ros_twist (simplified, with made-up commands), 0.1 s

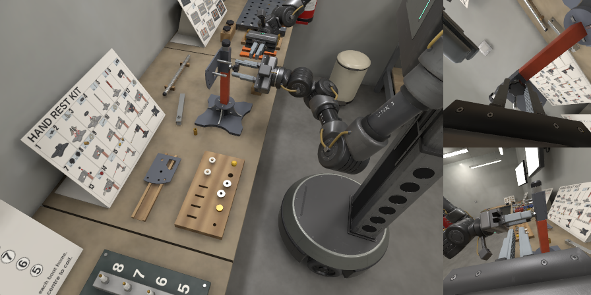R 537 -11 225, 1 100 0, 100 -1 0, 10. L 570 85 224, 100 -1 0, 1 81 -58, 31. Base. Camera 364 856 771, 20 -61 -77, -95 -33 1

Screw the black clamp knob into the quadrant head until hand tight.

right_twist: {linear: {x: 0.000, y: 0.000, z: 0.000}, angular: {x: 0.00, y: 0.00, z: 0.00}}
right_gripper: {position: 0.010}
left_twist: {linear: {x: 0.000, y: 0.000, z: 0.000}, angular: {x: 0.00, y: 0.00, z: 0.00}}
left_gripper: {position: 0.029}
cmd_vel: {linear: {x: 0.000, y: 0.000}, angular: {z: 0.00}}
